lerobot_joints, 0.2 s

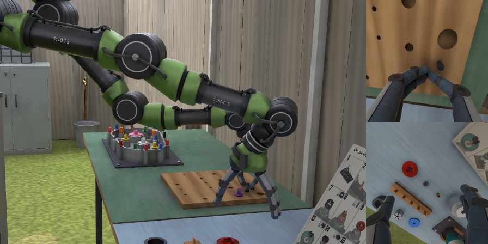R joints 3 73 3 11 -114 18, 708 -237 133, 0 -1 -100, 94 -34 0, 126, tips 0 -75 146, 12 74 147, -12 74 147. L joints -4 36 59 -16 -64 -153, 727 195 43, -9 -2 -100, 94 34 -9, 0, tips 0 10 145, 12 -5 145, -12 -9 147. Torso joints 655. Base. Camera 668 -1392 567, -10 97 -20, 99 11 3
{"right_j1.pos": 3.2, "right_j2.pos": 72.7, "right_j3.pos": 2.8, "right_j4.pos": 11.3, "right_j5.pos": -113.8, "right_j6.pos": 17.7, "right_grip.pos": 100, "right_thumb_x.pos": 0.0, "right_thumb_y.pos": -74.9, "right_thumb_z.pos": 145.6, "right_index_x.pos": 11.5, "right_index_y.pos": 73.6, "right_index_z.pos": 146.7, "right_middle_x.pos": -11.5, "right_middle_y.pos": 73.6, "right_middle_z.pos": 146.7, "left_j1.pos": -4.3, "left_j2.pos": 36.4, "left_j3.pos": 59.3, "left_j4.pos": -15.5, "left_j5.pos": -63.9, "left_j6.pos": -153.3, "left_grip.pos": 0, "left_thumb_x.pos": 0.0, "left_thumb_y.pos": 9.7, "left_thumb_z.pos": 144.8, "left_index_x.pos": 11.5, "left_index_y.pos": -5.0, "left_index_z.pos": 145.3, "left_middle_x.pos": -11.5, "left_middle_y.pos": -9.0, "left_middle_z.pos": 146.7, "t1.pos": 655.0, "forward.pos": 0.0, "left.pos": 0.0, "turn_left.pos": 0.0}

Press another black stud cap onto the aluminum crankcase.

{"right_j1.pos": 3.2, "right_j2.pos": 72.7, "right_j3.pos": 2.8, "right_j4.pos": 11.3, "right_j5.pos": -113.8, "right_j6.pos": 17.7, "right_grip.pos": 100, "right_thumb_x.pos": 0.0, "right_thumb_y.pos": -74.8, "right_thumb_z.pos": 145.6, "right_index_x.pos": 11.5, "right_index_y.pos": 73.6, "right_index_z.pos": 146.8, "right_middle_x.pos": -11.5, "right_middle_y.pos": 73.6, "right_middle_z.pos": 146.8, "left_j1.pos": -4.2, "left_j2.pos": 36.6, "left_j3.pos": 59.6, "left_j4.pos": -15.4, "left_j5.pos": -64.3, "left_j6.pos": -153.4, "left_grip.pos": 0, "left_thumb_x.pos": 0.0, "left_thumb_y.pos": 6.2, "left_thumb_z.pos": 143.6, "left_index_x.pos": 11.5, "left_index_y.pos": -5.7, "left_index_z.pos": 146.5, "left_middle_x.pos": -11.5, "left_middle_y.pos": -4.2, "left_middle_z.pos": 145.0, "t1.pos": 655.0, "forward.pos": 0.0, "left.pos": 0.0, "turn_left.pos": 0.0}
